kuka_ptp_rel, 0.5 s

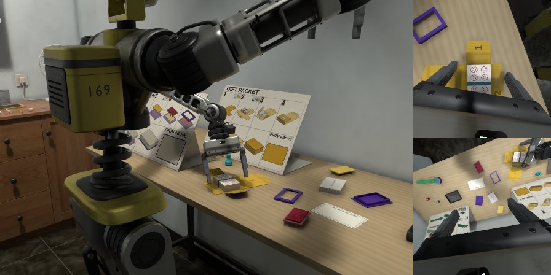R joints 124 39 -92 75 -69 115 -140, 463 -244 470, 0 0 -100, 0 100 0, 110. L joints 71 33 -104 101 -91 48 -55, 361 18 43, -13 -45 -88, -88 45 -10, 108. Torso joints 484. Base. Camera -330 -755 461, 60 76 -27, 78 -62 -1

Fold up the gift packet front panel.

L: PTP_REL {A1 4.66, A2 -1.81, A3 -3.29, A4 4.29, A5 -7.00, A6 5.59, A7 -2.89}
